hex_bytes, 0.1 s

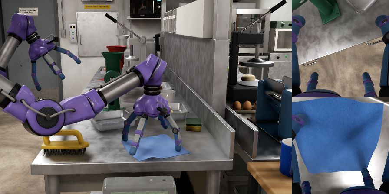R 17 409 1062, -2 100 1, -91 -2 42, 188, tips 0 -104 179, 146 0 157, 0 104 179, -146 0 158. L -411 217 1444, 49 85 16, 39 -5 -92, 195, tips 0 110 179, 110 0 179, 0 -110 179, -110 0 179. Camera 1308, 0 22 98, 100 0 0

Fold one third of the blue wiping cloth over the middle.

7FD7B27FE7F67FD8250AB800800800800800800800800800800800800800800800800800800000800800800800800800800800800800800800
